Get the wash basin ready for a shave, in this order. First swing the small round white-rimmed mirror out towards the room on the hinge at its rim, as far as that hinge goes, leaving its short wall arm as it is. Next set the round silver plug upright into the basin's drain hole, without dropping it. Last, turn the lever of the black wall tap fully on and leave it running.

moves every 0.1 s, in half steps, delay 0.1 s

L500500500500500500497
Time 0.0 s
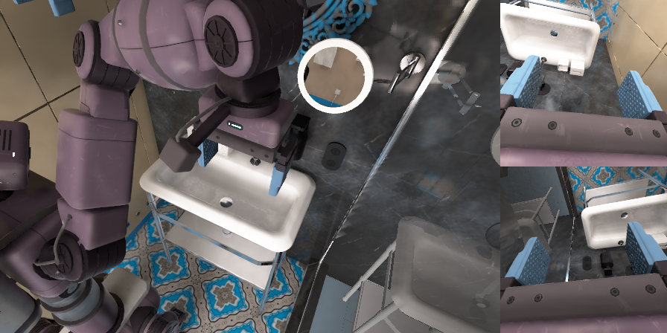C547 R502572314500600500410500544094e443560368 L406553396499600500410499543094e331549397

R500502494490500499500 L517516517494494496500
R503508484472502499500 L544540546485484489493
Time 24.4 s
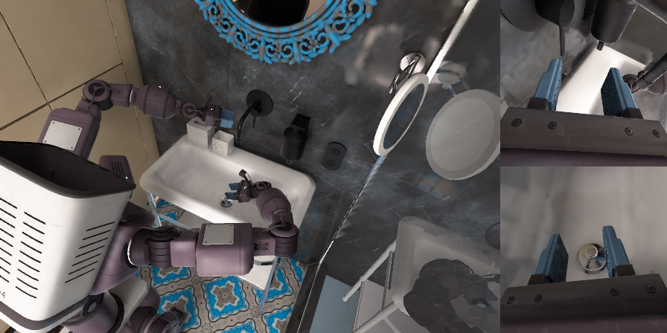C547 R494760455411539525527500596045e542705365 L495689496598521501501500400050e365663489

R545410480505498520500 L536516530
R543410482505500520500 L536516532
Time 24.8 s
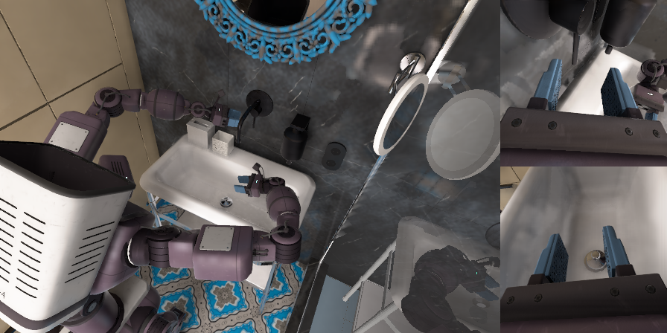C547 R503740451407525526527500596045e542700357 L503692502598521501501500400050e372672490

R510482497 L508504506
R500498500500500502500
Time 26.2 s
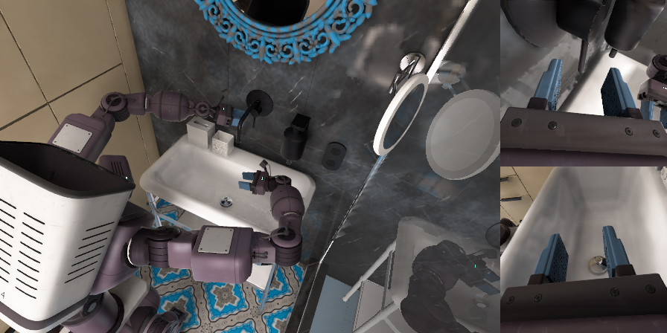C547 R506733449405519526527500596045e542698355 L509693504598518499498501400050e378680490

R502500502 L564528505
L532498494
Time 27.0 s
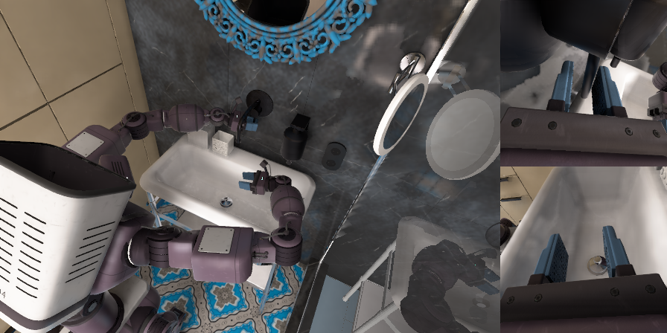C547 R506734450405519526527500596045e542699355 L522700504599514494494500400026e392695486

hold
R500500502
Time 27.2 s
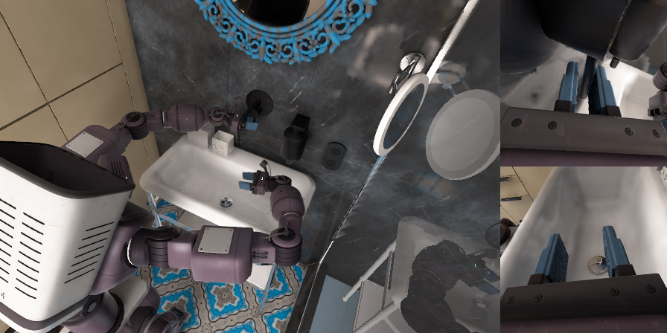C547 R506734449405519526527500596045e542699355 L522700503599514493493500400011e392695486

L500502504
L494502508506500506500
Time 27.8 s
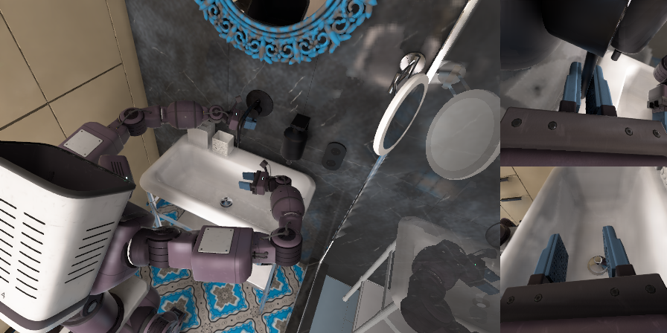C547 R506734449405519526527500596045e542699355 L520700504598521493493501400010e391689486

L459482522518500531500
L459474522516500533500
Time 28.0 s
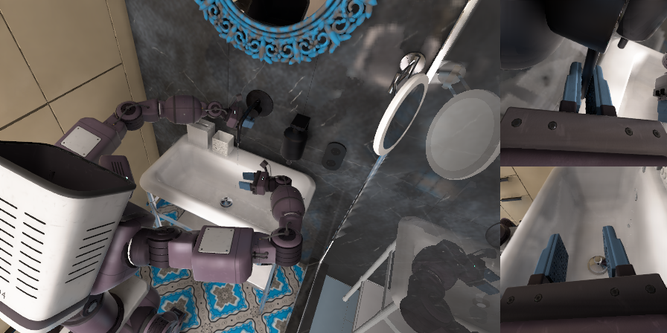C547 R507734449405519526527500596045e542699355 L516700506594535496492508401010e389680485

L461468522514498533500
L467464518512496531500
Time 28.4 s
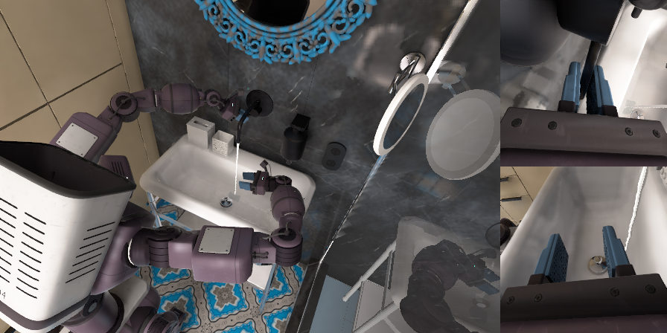C547 R507734449405519526527500596045e542699355 L510696510582557501488519403013e389667480

L485466511505494516504
L491472510502494506500
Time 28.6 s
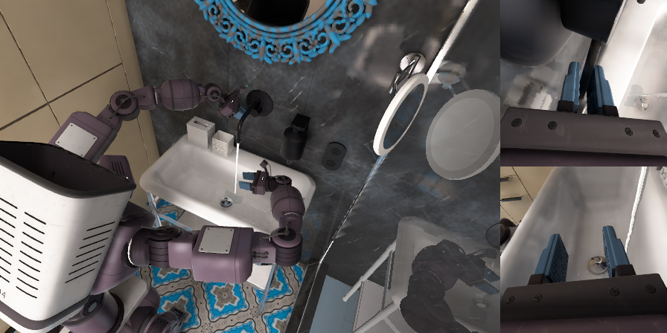C547 R506734450405519526527500596045e542699355 L507693510576565503485522404013e391664477

hold
hold
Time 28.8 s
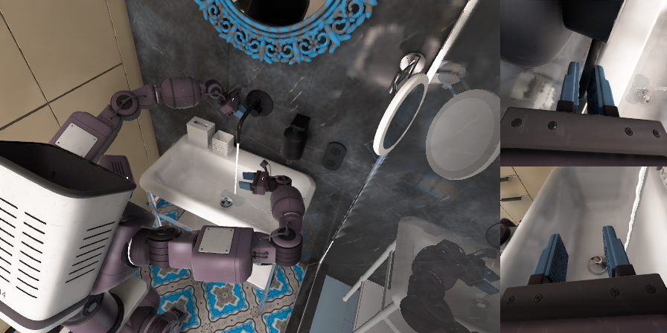C547 R506734450405519526527500596045e542699355 L507692511572569505484523404014e393663475

hold
hold
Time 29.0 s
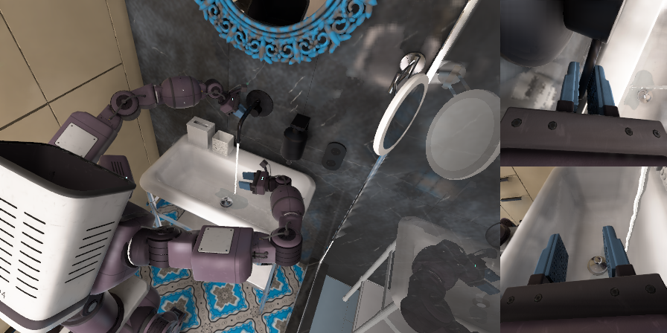C547 R506734450405519526527500596045e542699355 L507691511572569505484524404014e393663475

hold
L500486506498494494526
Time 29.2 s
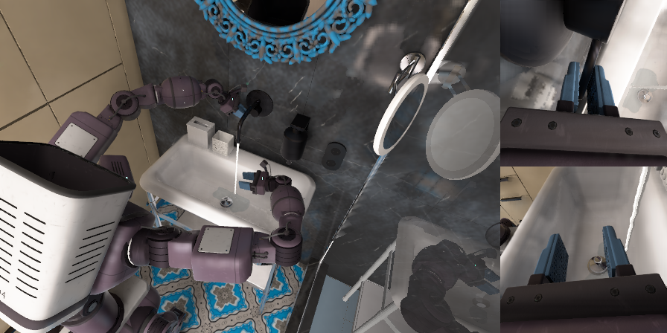C547 R506734449405519526527500596045e542699355 L507691511572569505484524404014e393663475

hold
hold
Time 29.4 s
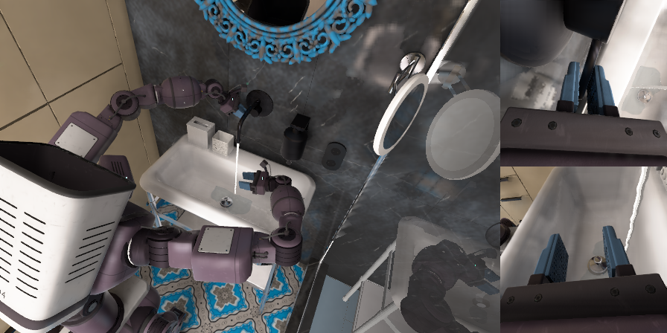C547 R506734450405519526527500596045e542699355 L507691511572569505484524404014e393663475

hold
hold
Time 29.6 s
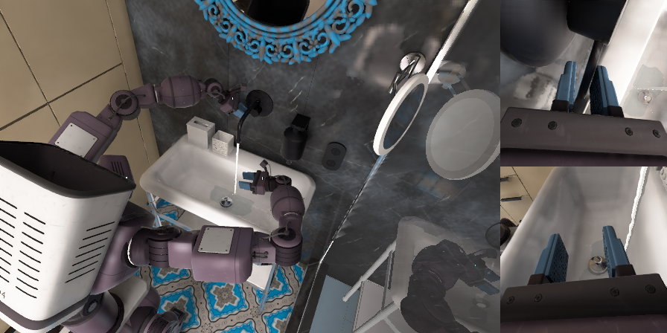C547 R506734450405519526527500596045e542698355 L506690512573568506485524404028e392662475

L502504502498498500500
L496498502498500498500
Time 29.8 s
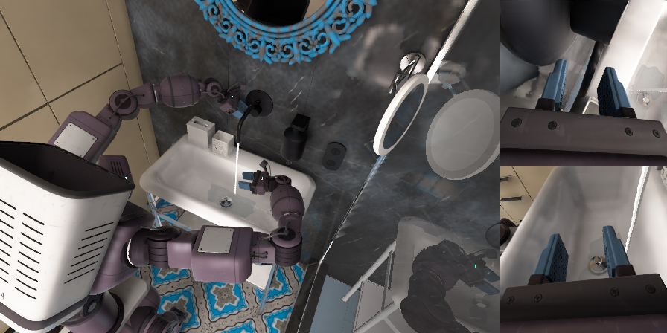C547 R506734449405519526527500596045e542699355 L506690512574567506486524404040e392662475

L476482507498502492500
L453468514499502486500
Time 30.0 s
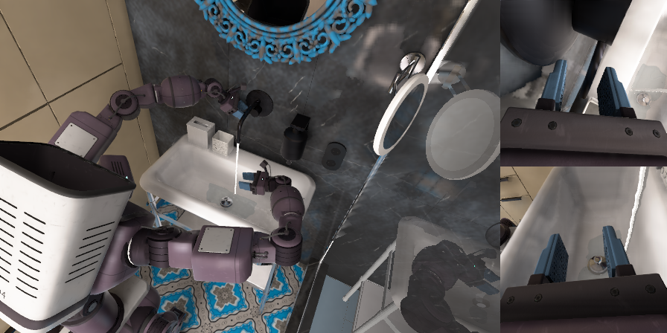C547 R506734450405519526527500596045e542699355 L506690512574567506486523404040e392663476

L431460510499494478500
L422456494497486474500
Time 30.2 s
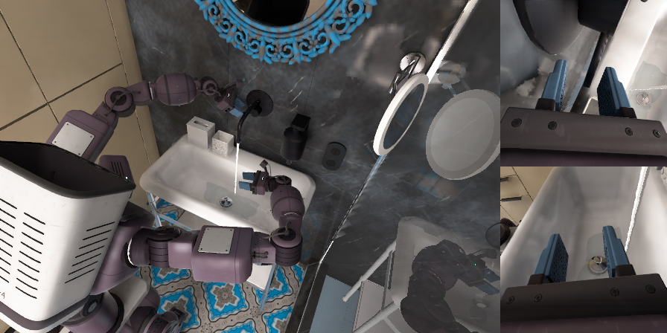C547 R506734449405519526527500596045e542699355 L502687513577563505487523404040e385661479

L421458472499482472500
L430468456499482474500e407430483
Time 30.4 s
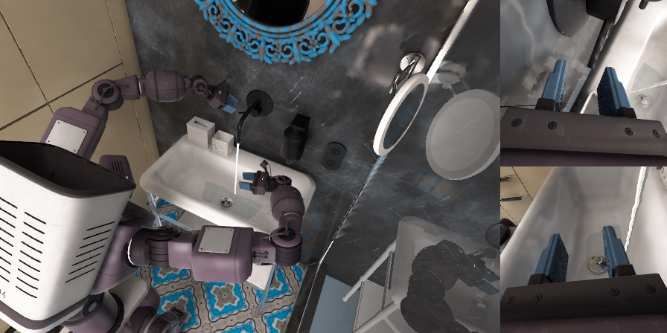C547 R507734450405519526527500596045e542699355 L494683513583556508494523403040e373655481

L458486466499490484500e443458485
Re500494502 Le480488495
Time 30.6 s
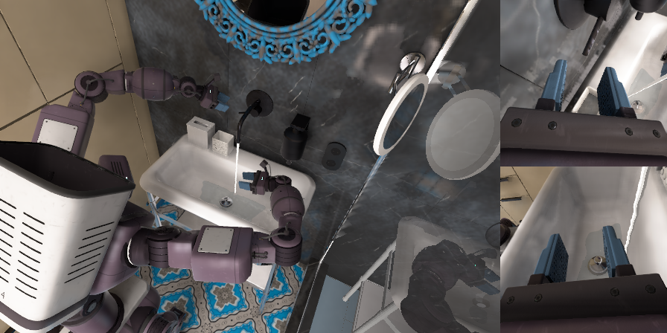C547 R506734449405519526527500596045e542699355 L486679509587547514503523403040e362647479

hold
L502500500
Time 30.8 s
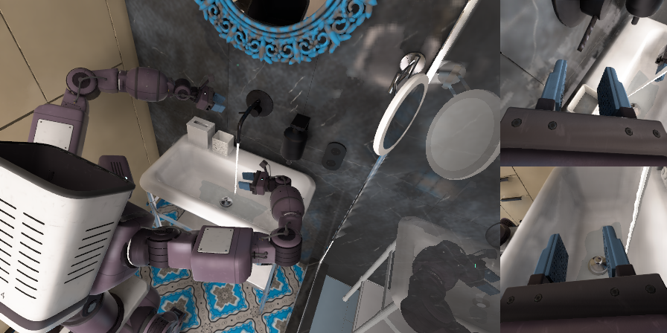C547 R506734449405519526527500596045e542698356 L484678507588545515505523403040e360645479

hold
hold
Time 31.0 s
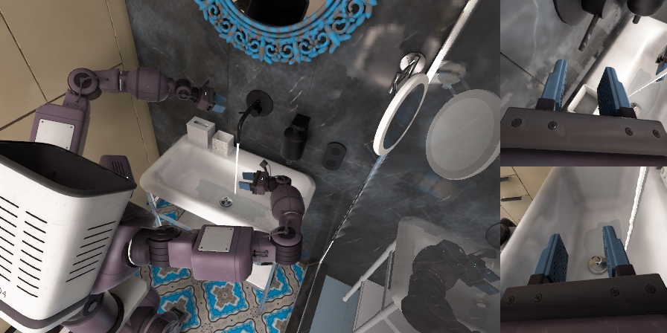C547 R506734450405519526527500596045e542698356 L484679508588545515505523403040e360645479

hold
L502504502
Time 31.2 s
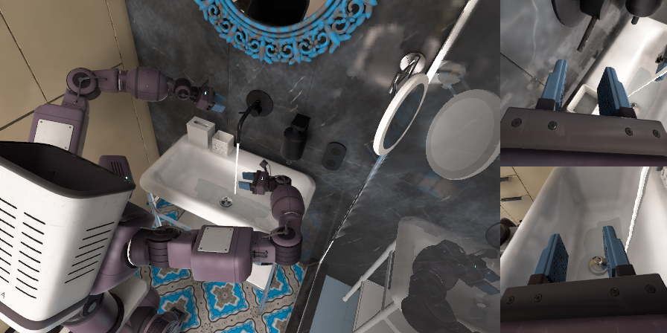C547 R506734449405519526527500596045e542698356 L484678507588545515505523403040e360645479

L502500500
hold
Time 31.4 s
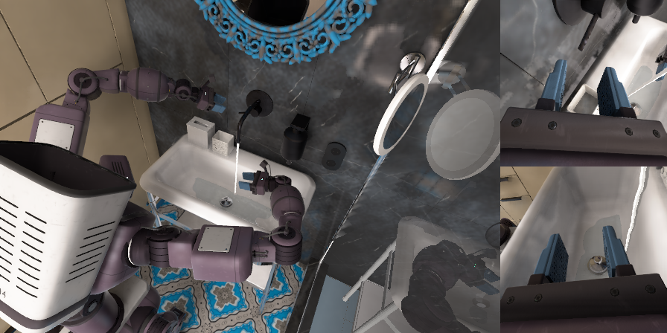C547 R506734450405519526527500596045e542698356 L484679508588545515505523403040e360645479

hold
L500502502
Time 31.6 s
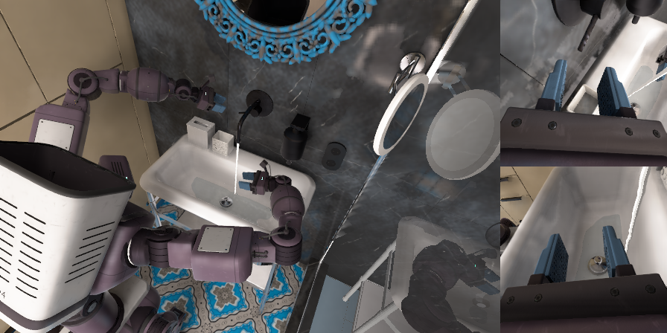C547 R506734449405519526527500596045e542698356 L484679507588545515505523403040e360645479

hold
hold
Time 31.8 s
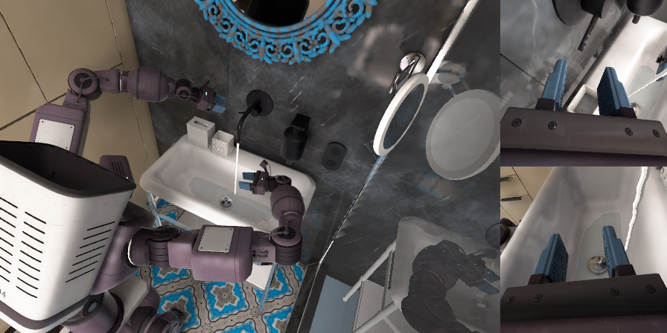C547 R506734450405519526527500596045e542698356 L484679508588545515505523403040e360646479

hold
hold
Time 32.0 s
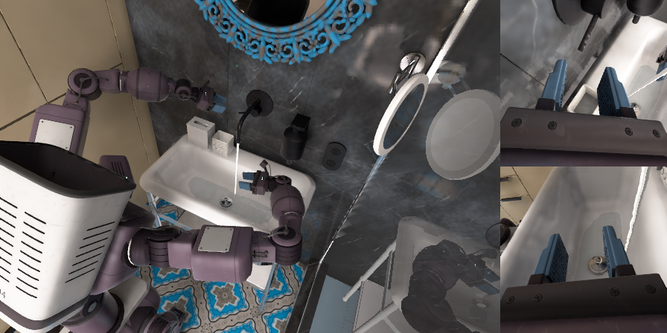C547 R506734449405519526527500596045e542698356 L484679508588545515505523403040e360645479

hold
hold
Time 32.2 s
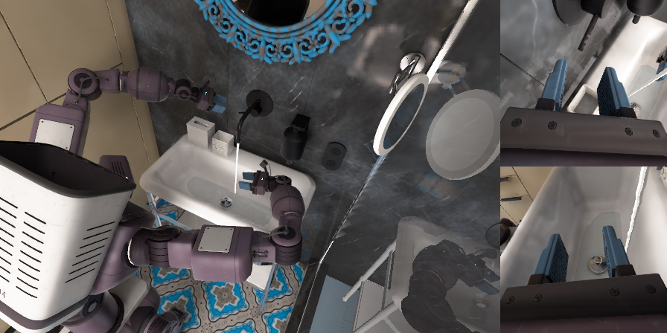C547 R506734449405519526527500596045e542698356 L484679508588545515505523403040e360646479

hold
hold
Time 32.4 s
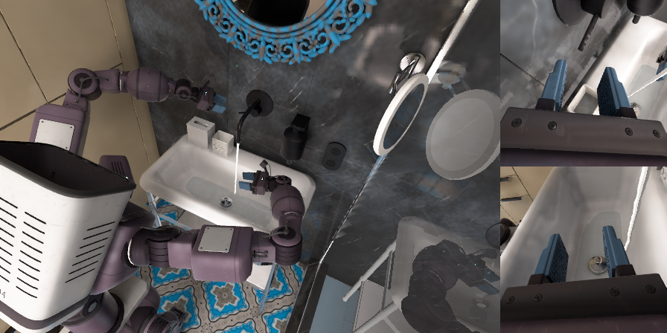C547 R506734449405519526527500596045e542698356 L484679508588545515505523403040e360646479

hold
hold
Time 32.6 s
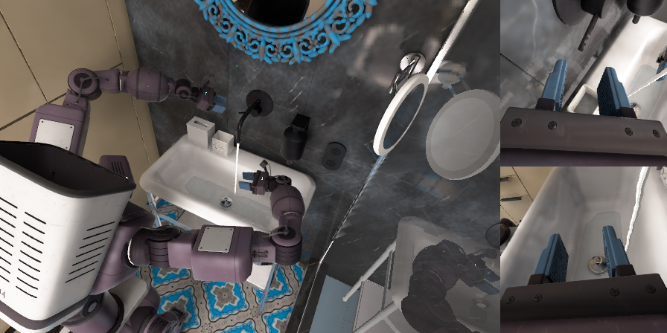C547 R506734449405519526527500596045e542698356 L484679508588545515505523403040e360646479

hold
hold
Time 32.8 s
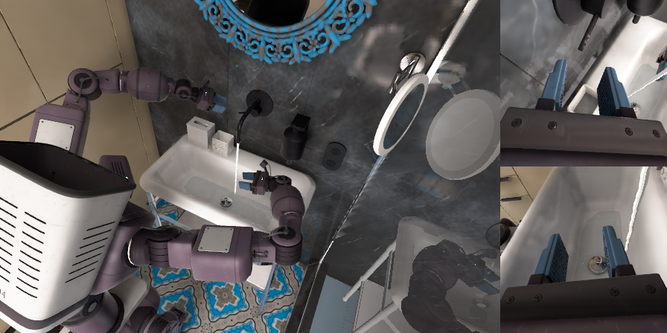C547 R506734449405519526527500596045e542698356 L484679508588545515505523403040e360646479

hold
hold
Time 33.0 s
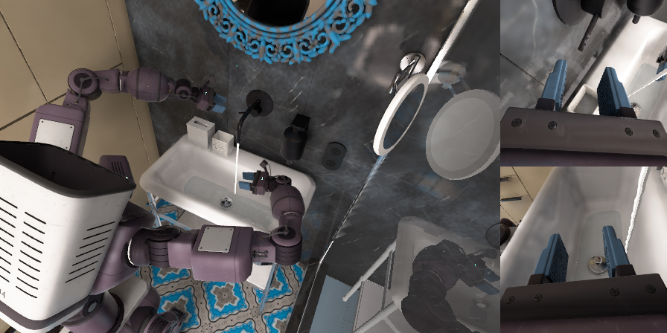C547 R506734449405519526527500596045e542698356 L484679508588545515505523403040e360645479

hold
hold
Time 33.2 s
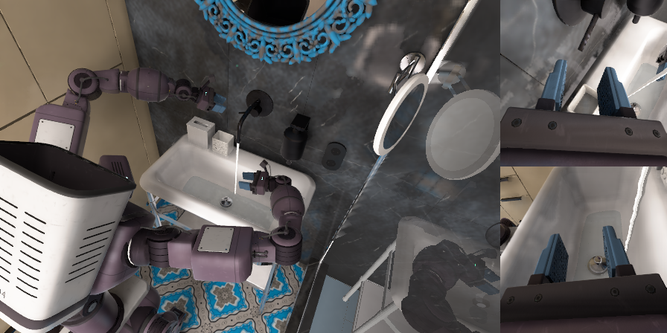C547 R506734449405519526527500596045e542698356 L484679508588545515505523403040e360645479

done
